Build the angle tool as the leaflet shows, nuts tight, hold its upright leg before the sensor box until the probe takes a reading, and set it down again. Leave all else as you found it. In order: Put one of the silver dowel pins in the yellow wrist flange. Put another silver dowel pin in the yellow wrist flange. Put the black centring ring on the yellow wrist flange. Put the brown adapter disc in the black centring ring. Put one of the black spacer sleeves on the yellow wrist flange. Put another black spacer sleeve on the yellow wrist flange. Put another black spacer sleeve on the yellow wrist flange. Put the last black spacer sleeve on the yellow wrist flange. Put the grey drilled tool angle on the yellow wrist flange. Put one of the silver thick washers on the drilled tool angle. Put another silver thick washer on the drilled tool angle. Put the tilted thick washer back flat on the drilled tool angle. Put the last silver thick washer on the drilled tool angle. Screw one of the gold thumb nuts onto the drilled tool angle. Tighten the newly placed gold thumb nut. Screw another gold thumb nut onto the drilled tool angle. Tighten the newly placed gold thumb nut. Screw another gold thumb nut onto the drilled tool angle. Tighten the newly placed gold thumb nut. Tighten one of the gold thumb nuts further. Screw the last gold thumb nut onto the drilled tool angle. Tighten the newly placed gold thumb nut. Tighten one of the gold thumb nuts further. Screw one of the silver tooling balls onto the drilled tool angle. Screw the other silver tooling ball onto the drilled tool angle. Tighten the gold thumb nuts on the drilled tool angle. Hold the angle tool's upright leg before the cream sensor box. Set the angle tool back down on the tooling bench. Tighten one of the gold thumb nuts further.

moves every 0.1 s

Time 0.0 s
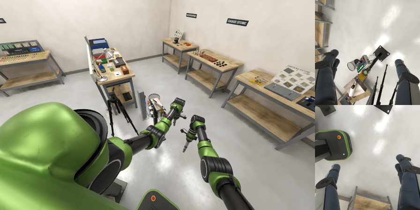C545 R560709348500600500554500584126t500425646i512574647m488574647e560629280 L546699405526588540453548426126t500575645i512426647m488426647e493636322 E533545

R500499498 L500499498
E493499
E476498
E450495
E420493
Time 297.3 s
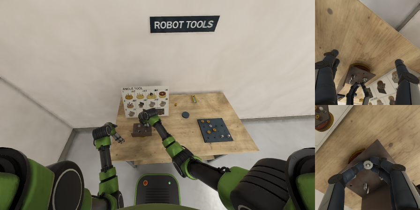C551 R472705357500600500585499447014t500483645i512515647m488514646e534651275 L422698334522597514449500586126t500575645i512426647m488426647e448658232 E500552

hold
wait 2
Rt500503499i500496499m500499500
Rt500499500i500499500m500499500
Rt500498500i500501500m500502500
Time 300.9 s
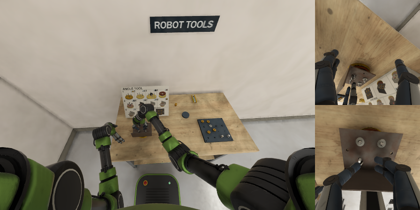C551 R465697346502600495597499524032t500475645i512524647m488524646e529647281 L422698334522597513449500586126t500575645i512426647m488426647e448658232 E500552

R490503482498486500500
R491503484
R493502487
R495500491500499500500
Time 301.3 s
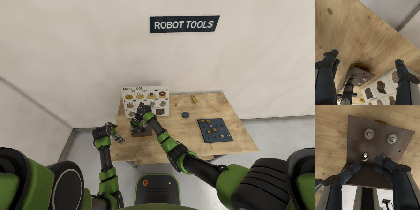C551 R462698341503600493594500535032t500475645i512524647m488524646e528647281 L422698334522597513449500586126t500575645i512426647m488426647e448658232 E500552

hold
hold
R501500499
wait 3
R501500499
R500501499
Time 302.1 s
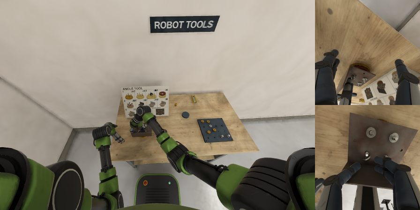C551 R461699340503600493593500536032t500475645i512524647m488524646e527647280 L422698334522597513449500586126t500575645i512426647m488426647e448658232 E500552

R500504499
R499506500
R500508500
R500509500
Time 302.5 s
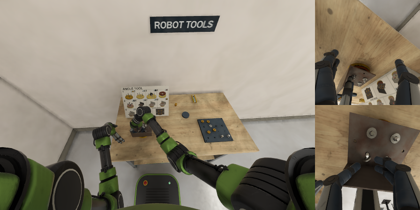C551 R461700340503600493593500536032t500475645i512524647m488524646e527647280 L422698334522597514449500586126t500575645i512426647m488426647e448658232 E500552

R501510499
R501509499
R501507499
R501505500
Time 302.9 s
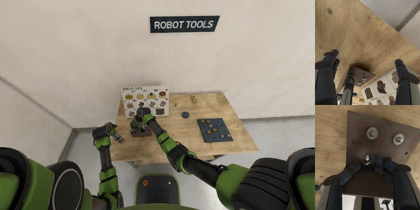C551 R461703340503600493593500536032t500475645i512524647m488524646e527647280 L422698334522597513449500586126t500575645i512426647m488426647e448658232 E500552

R501503500
hold
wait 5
R500499498
R500500498
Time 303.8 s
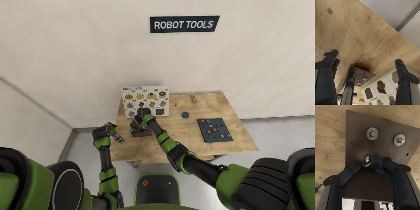C551 R461704340503600493593500536032t500475645i512524647m488524646e527647280 L422698334522597513449500586126t500575645i512426647m488426647e448658232 E500552

hold
R501500498
hold
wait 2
Rt500503500i500496500m500496500
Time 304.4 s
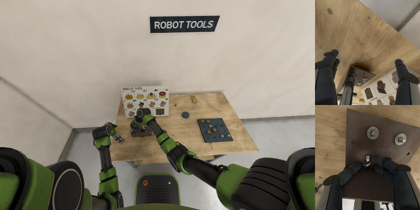C551 R460705340503600493593500536031t500475645i512524647m488524646e527647280 L422698334522597513449500586126t500575645i512426647m488426647e448658232 E500552

Rt500504500i500495500m500495500
Rt500504500i500495500
Rt500504500i500495500m500495500
Rt500504500i500495500m500495500
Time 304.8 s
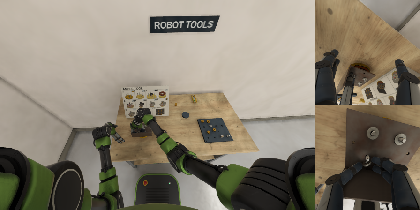C551 R460705340503600493593500536021t500480645i512518647m488518646e527647280 L422698334522597513449500586126t500575645i512426647m488426647e448658232 E500552

Rt500504500i500495500m500495500
Rt500499500i500499500m500495500
Rm500495500
Ri500500499m500495500
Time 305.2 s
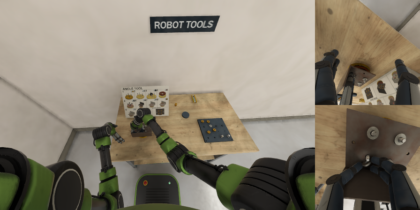C551 R460705340503600493593500536018t500480645i512517647m488512647e527647280 L422698334522597513449500586126t500575645i512426647m488426647e448658232 E500552

Rm500495500
Rm500495500
Rm500495500
Rt500501500i500499500m500499500
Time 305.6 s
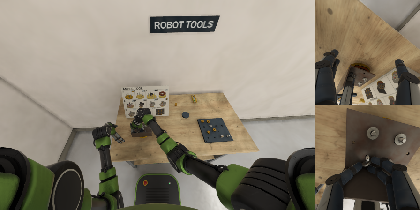C551 R460705340503600493593500536015t500479645i512517646m488506647e527647280 L422698334522597513449500586126t500575645i512426647m488426647e448658232 E500552

Rt500505499i500496499m500498499
R501498499
R501496499i500496499m500498499
R501494500i500495499
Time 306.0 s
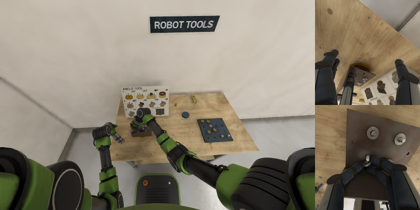C551 R460704340503600493593500536012t500482645i512517647m488505646e527647280 L422698334522597513449500586126t500575645i512426647m488426647e448658232 E500552

R501493500
R501491500
R501490499
R501489499
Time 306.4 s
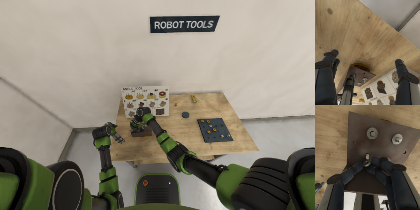C551 R461702340503600493593500536012t500482645i512517647m488505646e527647280 L422698334522597513449500586126t500575645i512426647m488426647e448658232 E500552

R501489498
R501489498
R501490498
R501493499
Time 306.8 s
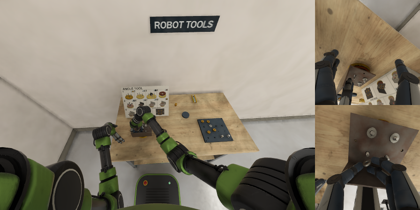C551 R461698340503600493593500536012t500482645i512517647m488505646e527647280 L422698334522597513449500586126t500575645i512426647m488426647e448658232 E500552

R500495499
hold
hold
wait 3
R505498502
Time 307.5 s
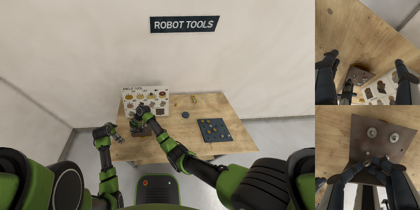C551 R460698340503600493593500536012t500482645i512517647m488505646e527647280 L422698334522597513449500586126t500575645i512426647m488426647e448658232 E500552

R509497504
R515496509
R521495511
R529496513
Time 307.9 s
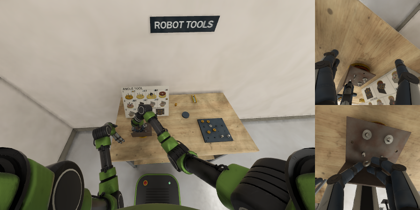C551 R464697342503600493593500536012t500482645i512516647m488505646e528647281 L422698334522597514449500586126t500575645i512426647m488426647e448658232 E500552

R537497512
R544498509498502498500
R548499507496506496500
R550500506492510494500
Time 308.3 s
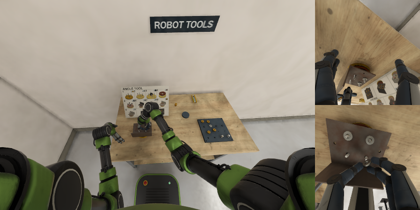C551 R476696346504600492594499534012t500482645i512516647m488505646e533648281 L422698334522597514449500586126t500575645i512426647m488426647e448658232 E500552

R551501505490512492500
R551502505489514491500
R551503504489514490500
R548507503489515490500
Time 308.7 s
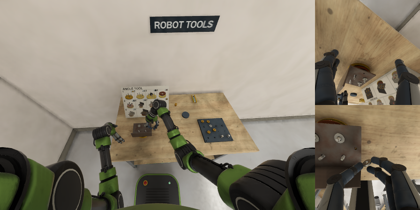C551 R490697347510598482597495523012t500482645i512516647m488505646e537648283 L422698334522597514449500586126t500575645i512426647m488426647e448658232 E500552

R546511501489515490500
R543515500489514491500
R541517498490513492500
R536518498492510493500
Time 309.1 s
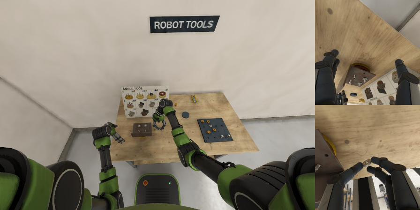C551 R506701348516593466599486506012t500482645i512516647m488505646e541648285 L422698334522597514449500586126t500575645i512426647m488426647e448658232 E500552

R531519497494507495500
R524521497
R519522498
R513521499500501499500
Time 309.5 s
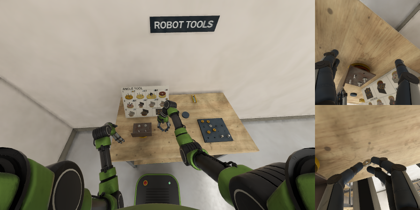C551 R515708347517590460598482501012t500482645i512516647m488505646e544648286 L422698334522597514449500586126t500575645i512426647m488426647e448658231 E500552

R508520499
R505518499
R503516500
R503513499
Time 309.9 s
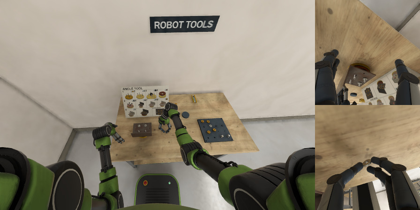C551 R517714347518590460598481501012t500482645i512516647m488505646e544648286 L422698334522597513449500586126t500575645i512426647m488426647e448658232 E500552

R502509500
Ri500494498
hold
hold
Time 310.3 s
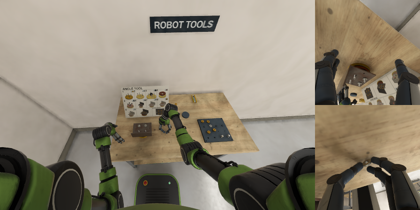C551 R517716347518590460598481500012t500482645i512516647m488505646e544648286 L422698334522597513449500586126t500575645i512426647m488426647e448658232 E500552

R500500499
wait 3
R500500499
R500501498
hold
R500501498
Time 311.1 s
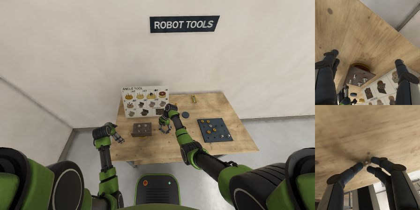C551 R517717347518590460598481501012t500482645i512516647m488505646e544648286 L422698334522597513449500586126t500575645i512426647m488426647e448658232 E500552

hold
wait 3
R500501499
hold
hold
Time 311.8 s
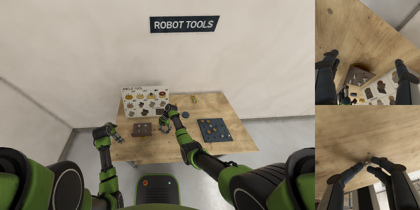C551 R517717347518590460598481500011t500482645i512516647m488505646e544648286 L422698334522597514449500586126t500575645i512426647m488426647e448658232 E500552

hold
Rt500501500i500497499
Rt500499500i500499500
Rt500498500i500501500m500502500
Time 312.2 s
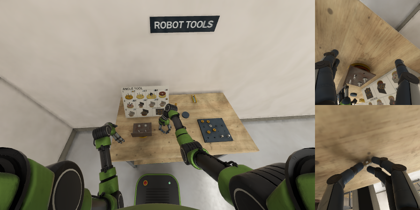C551 R517717347518590460598481501012t500482644i512518647m488505646e544648286 L422698334522597514449500586126t500575645i512426647m488426647e448658232 E500552

Rt500496500i500502500m500503500
Rt500495500i500503499m500505500
Rt500490501i500507499m500513500
Rt500482502i500511500m500521501
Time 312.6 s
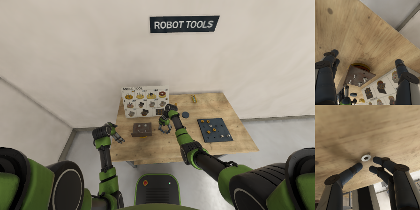C551 R517717347518590460598481501022t500479644i512522646m488513645e544648286 L422698334522597514449500586126t500575645i512426647m488426647e448658232 E500552

Rt500480502i500508500
Rt500481501m500512501
Rt500483501
Rt500485501
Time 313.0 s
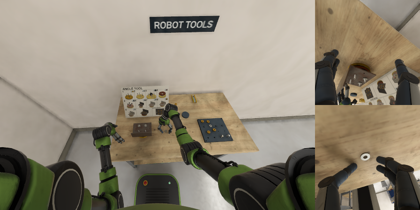C551 R517716347517590460598481500045t500467644i512529647m488528647e544648287 L422698334522597514449500586126t500575645i512426647m488426647e448658232 E500552

R500503498
Rt500489502
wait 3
R499499497505499501500t500491502
R499495497509498504500
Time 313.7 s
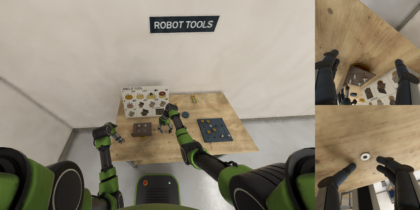C551 R517716347517590460598482500047t500465645i512529647m488529647e544648286 L422698335522597514449500586126t500575645i512426647m488426647e448658232 E500552

R500492497515497506500
R501489499518497508500t500496501
R502488501520497509500t500507500
R503488502521497509500t500512499
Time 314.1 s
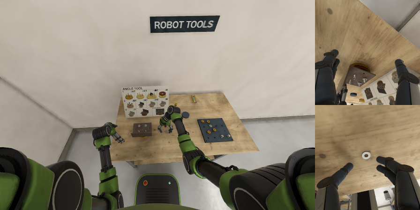C551 R517714347510597478599490501053t500458647i512529647m488529647e547653275 L422698334522597513449500586126t500575645i512426647m488426647e448658231 E500552

R503489504520497509500t500512499
R503489504518497508500t500507499
R502492504512498506500
R501495502507499503500
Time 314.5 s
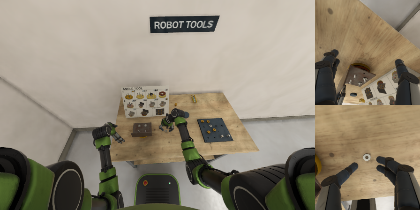C551 R517710349501600498600499503042t500469646i512529647m488529647e550656266 L422698334522597514449500586126t500575645i512426647m488426647e448658232 E500552

hold
hold
hold
Rm500501500
Rt500494502i500507502m500507502
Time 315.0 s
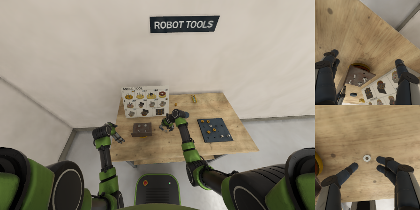C551 R518710350500600500600500503042t500469646i512529647m488529647e550656265 L422698334522597513449500586126t500575645i512426647m488426647e448658232 E500552

Rt500479504i500521504m500521504
Rt500467502i500531502m500533502
Rt500463498i500537498m500533499
Rt500475496m500526496
